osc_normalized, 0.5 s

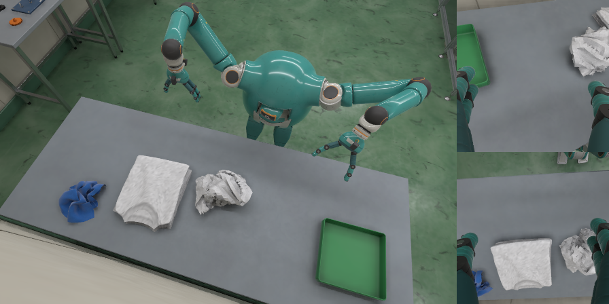R 296 -403 354, 0 0 -100, 0 100 0, 126, tips 0 -75 146, 12 74 147, -12 74 147. L 439 268 320, 61 -35 -71, -39 -91 12, 126, tips 0 75 145, 12 -74 147, -12 -74 147. Base. Camera 961 -3 1218, -45 -13 -88, -28 96 1

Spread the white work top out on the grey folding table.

[0.064, -0.052, -0.054, 0.078, -0.038, 0.051, -1.00, 0.000, 0.000, 0.000, 0.000, 0.000, 0.000, 0.000, 0.000, 0.000, 0.000, 0.000, 0.000, 0.000, 0.000, 0.000, -1.00, 0.000, 0.000, 0.000, 0.000, 0.000, 0.000, 0.000, 0.000, 0.000, 0.000, 0.000, 0.000]
